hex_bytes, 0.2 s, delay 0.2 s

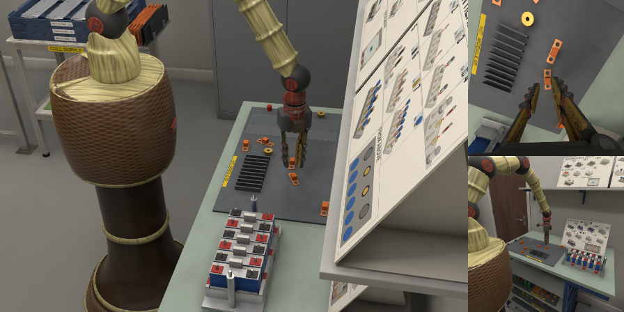R 130 1052 1393, -1 100 0, 97 1 22, 28. Base. Camera 1136, -3 59 80, 100 4 0

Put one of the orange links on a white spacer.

7FE802806800800800C99800800800
